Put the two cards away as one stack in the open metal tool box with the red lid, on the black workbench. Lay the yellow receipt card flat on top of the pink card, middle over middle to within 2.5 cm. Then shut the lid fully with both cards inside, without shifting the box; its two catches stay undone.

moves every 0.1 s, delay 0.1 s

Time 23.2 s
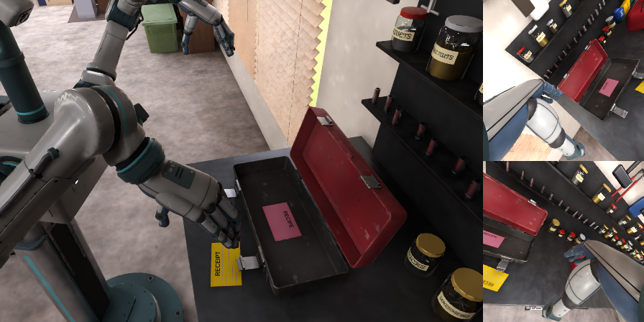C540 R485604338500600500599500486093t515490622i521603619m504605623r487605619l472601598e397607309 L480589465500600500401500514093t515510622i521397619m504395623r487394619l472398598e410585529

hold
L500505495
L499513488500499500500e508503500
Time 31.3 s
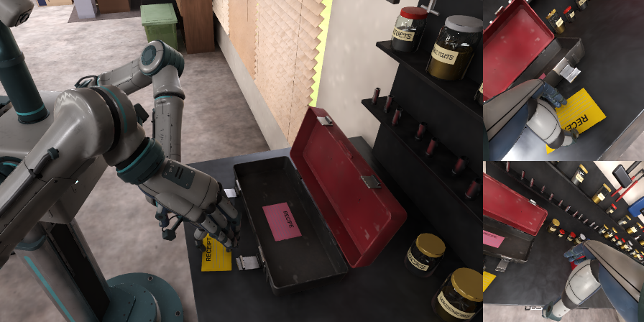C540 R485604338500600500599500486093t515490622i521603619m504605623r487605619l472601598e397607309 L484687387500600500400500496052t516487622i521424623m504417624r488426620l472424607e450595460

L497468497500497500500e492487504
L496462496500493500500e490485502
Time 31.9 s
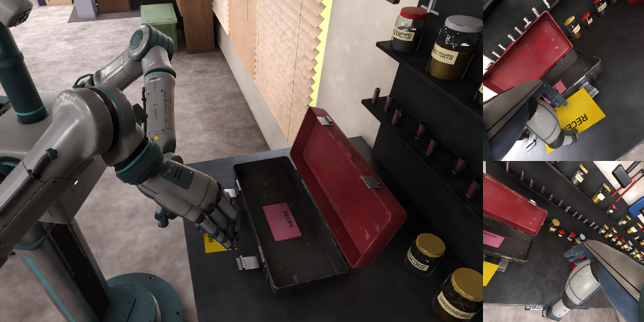C540 R484604337500600500599500486093t515490622i521603619m504605623r487605619l472601598e397607309 L488666388501600499402501482051t516487622i521425623m504416624r488426620l472424607e445586463

L546499526e511511518
L547501526500498500500e512514516
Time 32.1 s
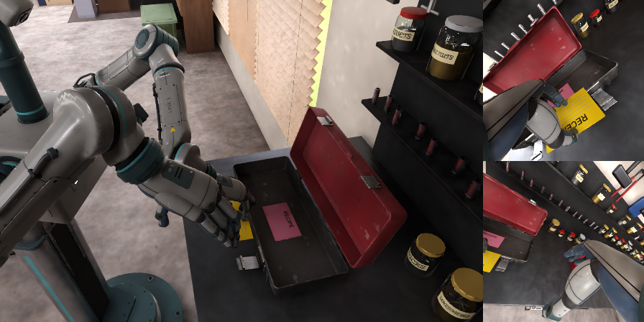C540 R485604338500600500599500486093t515490622i521603619m504605623r487605619l472601598e397607309 L498665394501600499402501480051t516487622i521425623m504416624r488426620l472424607e447587467

L547501524500498500500e511515513
L545504523500498500500e511516510
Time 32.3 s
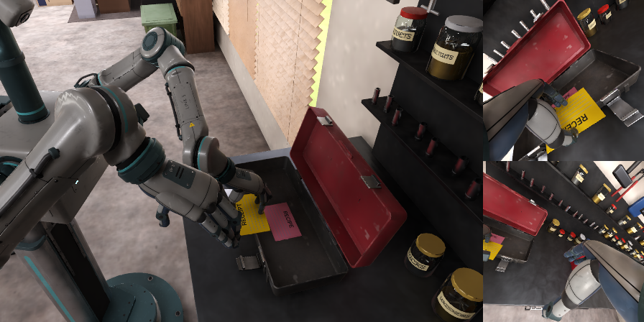C540 R485604338500600500599500486093t515490622i521603619m504605623r487605619l472601598e397607309 L508666399500600499402500478051t516487622i521425623m504416624r488426620l472424607e449590471

L541509522e511518507
L534516518500499499500e510518504
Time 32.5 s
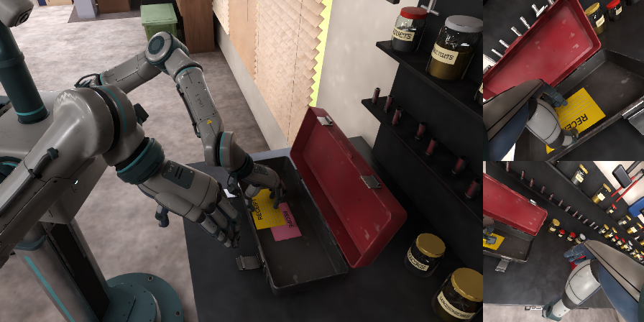C540 R485604338500600500599500486093t515490622i521603619m504605623r487605619l472601598e397607309 L518667404500600499403500477051t516487622i521425623m504416624r488426620l472424607e452594473

L527522514
L517520509
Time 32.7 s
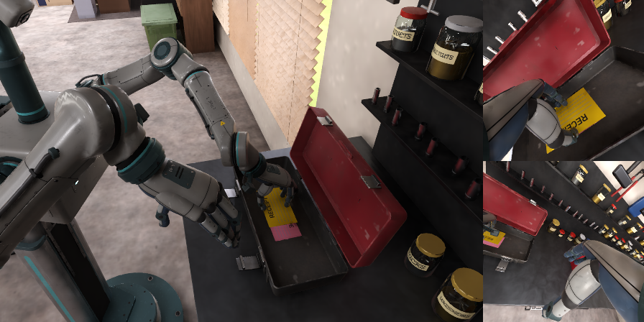C540 R485604338500600500599500486093t515490622i521603619m504605623r487605619l472601598e397607309 L525671408500600500403500476051t516487622i521425623m504416624r488426620l472424607e454598474

L509516505
L504509502
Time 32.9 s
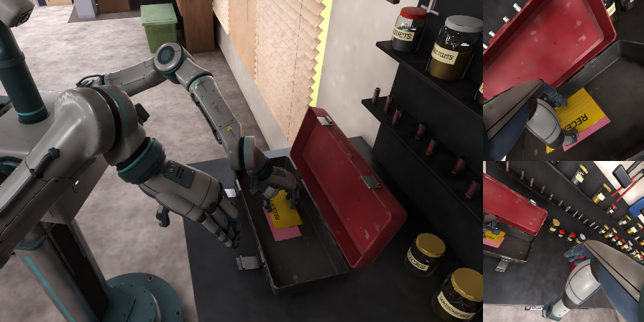C540 R485604338500600500599500486093t515490622i521603619m504605623r487605619l472601598e397607309 L528675410500600499403500476051t516487622i521425623m504416624r488426620l472424607e455601474

hold
hold
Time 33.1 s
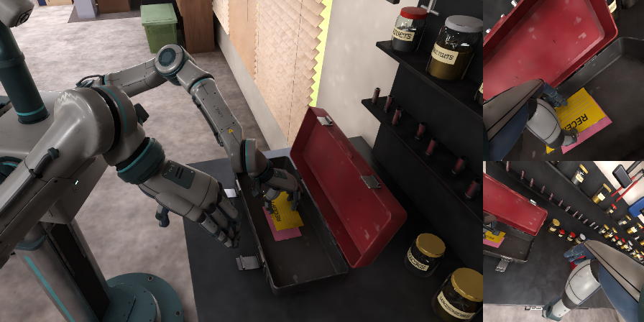C540 R485604338500600500599500486093t515490622i521603619m504605623r487605619l472601598e397607309 L529677410500600499403500476051t516487622i521425623m504416624r488426620l472424607e456603474

hold
L500508500
L501517500500499500500
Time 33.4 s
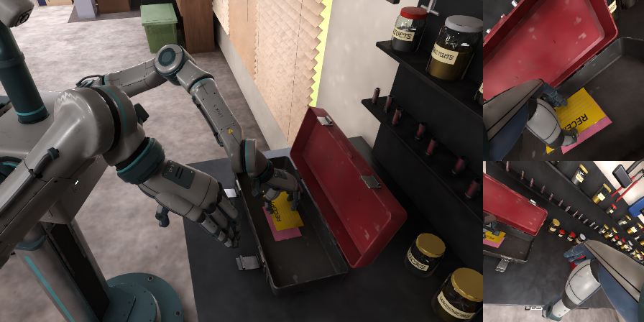C540 R485604338500600500599500486093t515490622i521603619m504605623r487605619l472601598e397607309 L529677410501600499403500476051t516487622i521425623m504416624r488426620l472424607e456602474

L501520500e504511497
L501520500
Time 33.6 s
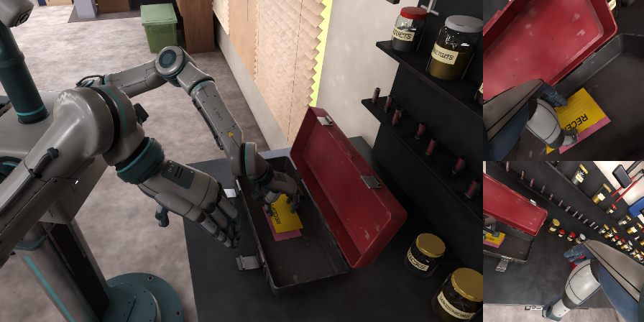C540 R485604338500600500599500486093t515490622i521603619m504605623r487605619l472601598e397607309 L529680410501600499403500476051t516487622i521425623m504416624r488426620l472424607e456604473

L501516501
L500510501m500505499l501502500
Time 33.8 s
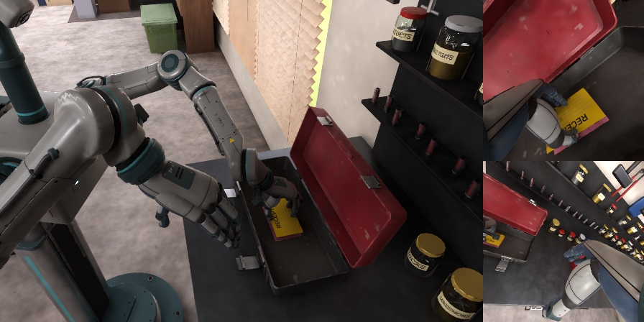C540 R485604338500600500599500486093t515490622i521603619m504605623r487605619l472601598e397607309 L529685410501600500403500476051t516487622i521425623m504416624r488426620l472424607e457606473

L500505501t499499499i500496500m500502499r500496500l501498500
L500501500t499506500i500489500m500496499r500488500l500491498
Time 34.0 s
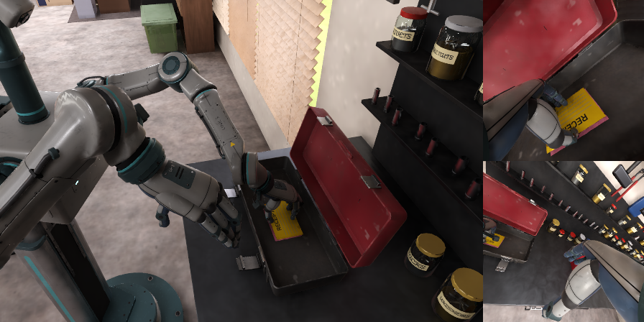C540 R485604338500600500599500486093t515490622i521603619m504605623r487605619l472601598e397607309 L530687411501600499403500476051t516487622i521425623m504416624r488426620l472424607e458607472

Lt499510500i500485500m500493500r500484500l499486496
Lt499510500i500487499m500492500r500487500l499487496
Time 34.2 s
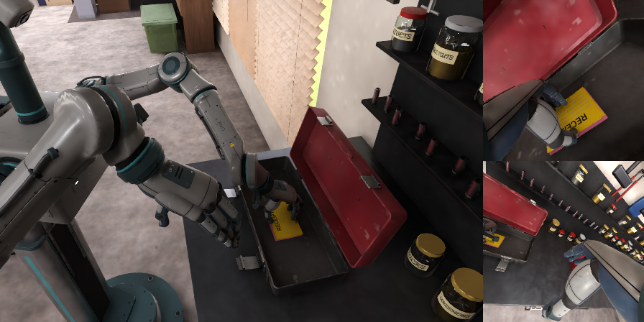C540 R485604338500600500599500486093t515490622i521603619m504605623r487605619l472601598e397607309 L529687411501600499403501476054t516488622i521421623m504415623r488421620l473421607e458607472

Lt500505500m500495500
Ll500498500
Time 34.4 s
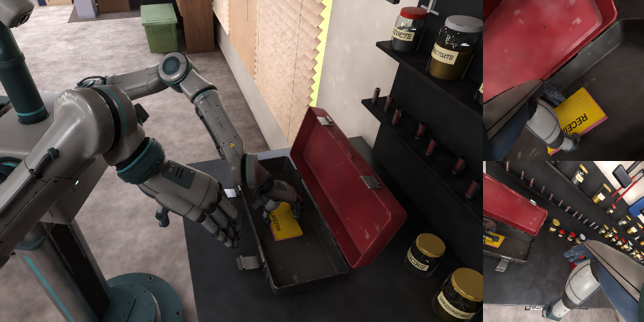C540 R485604338500600500599500486093t515490622i521603619m504605623r487605619l472601598e397607309 L530687411501600499403500476070t515495622i521411623m504410623r488410620l472411604e458607472

hold
Ll500499500
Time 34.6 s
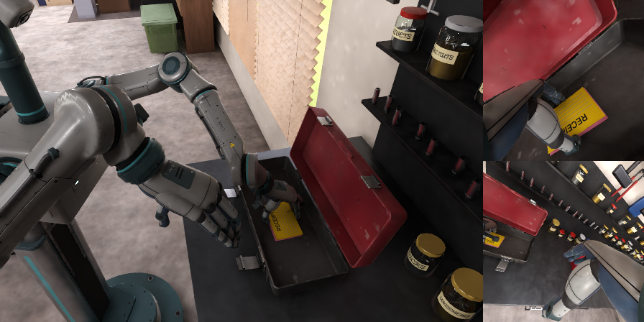C540 R485604338500600500599500486093t515490622i521603619m504605623r487605619l472601598e397607309 L530687411501600499403500476074t515497622i521408622m504408623r488408620l472408603e458607472

L501499500
L501497500t500503500i500497499m500497500r500496500l500497499
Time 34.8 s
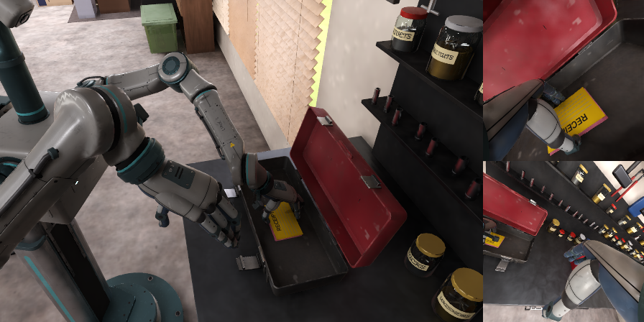C540 R485604338500600500599500486093t515490622i521603619m504605623r487605619l472601598e397607309 L529687411501600499403500476074t515497622i521408622m504408623r488408620l472409603e458607472

L500494500
L500489500t500505500i500495499m500495500r500494500l500496498
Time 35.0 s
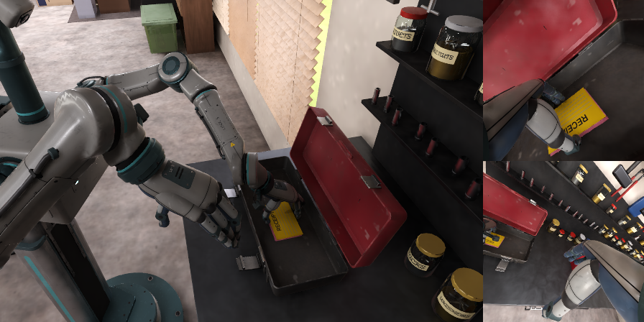C540 R485604338500600500599500486093t515490622i521603619m504605623r487605619l472601598e397607309 L530687411501600499403500476075t515498622i521408622m504407623r488407620l472407603e458607472

L499479500t500505500i500496499m500495500r500495500l500496498
L499472500i500497499e496489506
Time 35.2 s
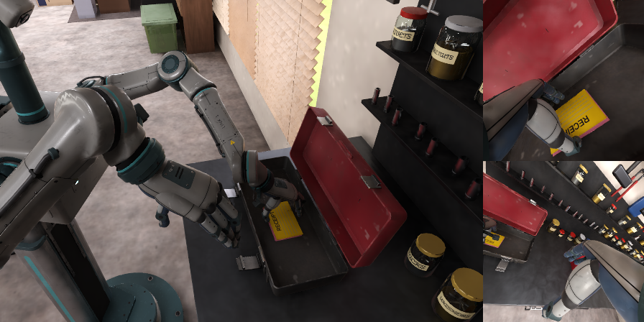C540 R485604338500600500599500486093t515490622i521603619m504605623r487605619l472601598e397607309 L530684411501600499403501476080t515500622i521405622m504404623r488404620l472405602e457606473

L500472500e497491505
L501477500e497492502
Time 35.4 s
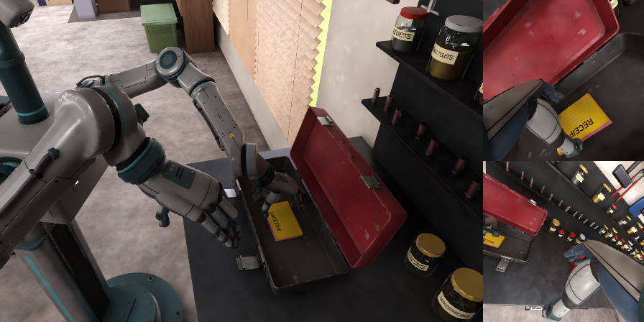C540 R485604338500600500599500486093t515490622i521603619m504605623r487605619l472601598e397607309 L529678410501600499403501476086t515503622i521402621m504401623r488400620l472403601e456603474

L501486499e498495500
hold
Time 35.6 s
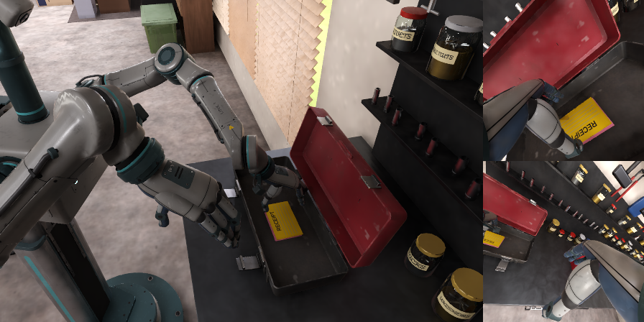C540 R485604338500600500599500486093t515490622i521603619m504605623r487605619l472601598e397607309 L530673411501600499403501476088t515504622i521402621m504401623r488400620l472402601e456601474

hold
hold
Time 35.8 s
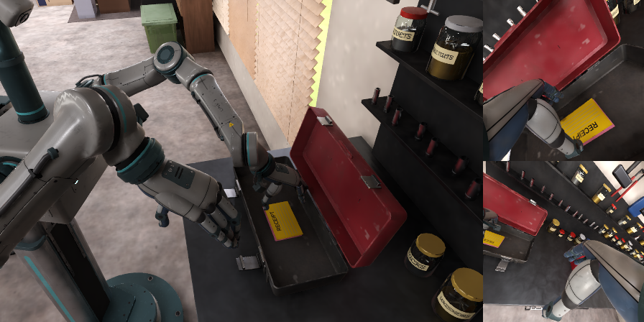C540 R485604338500600500599500486093t515490622i521603619m504605623r487605619l472601598e397607309 L530672410501600499403501476088t515504622i521402621m504401623r488400620l472402601e455601474

L502488504501500498500
L505474508501500495500
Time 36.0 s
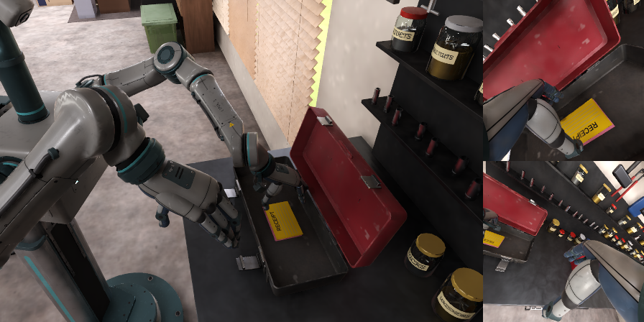C540 R485604338500600500599500486093t515490622i521603619m504605623r487605619l472601598e397607309 L530672411501600500403501476088t515504622i521402621m504401623r488400620l472402601e455601474

L508462513502500493500e492485511
L509456515503500492500e491484512
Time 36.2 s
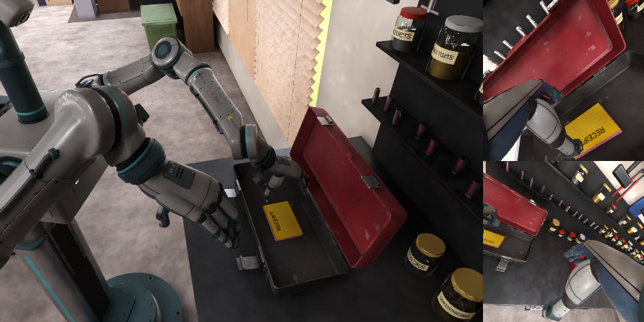C540 R485604338500600500599500486093t515490622i521603619m504605623r487605619l472601598e397607309 L531664413506600501403506476088t515504622i521402621m504401623r488400620l472402601e454598475

L511452515503500491500e490483511
L511451514502500490500e489483509
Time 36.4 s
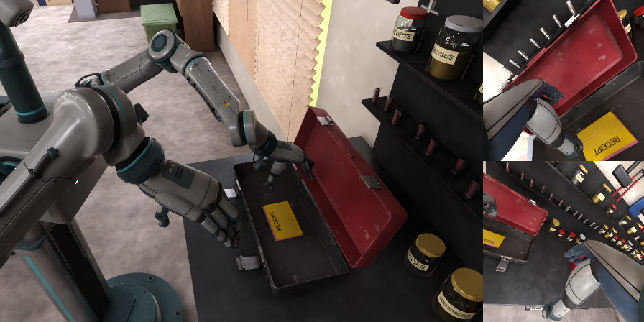C540 R485604338500600500599500486093t515490622i521603619m504605623r487605619l472601598e397607309 L534654416512599503404513476088t515504622i521402621m504401623r488400620l472402601e452595478

L512451512502500491500e490486506
L515452511503500491500e493490503
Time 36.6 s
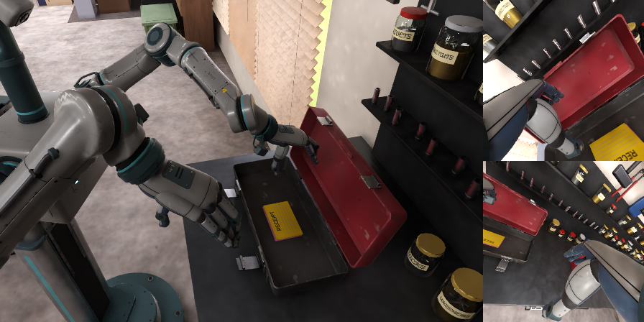C540 R485604338500600500599500486093t515490622i521603619m504605623r487605619l472601598e397607309 L537643420520598504405520476088t515504622i521402621m504401623r488400620l472402601e450591480

L523461512503500492500
L531470514502500494500
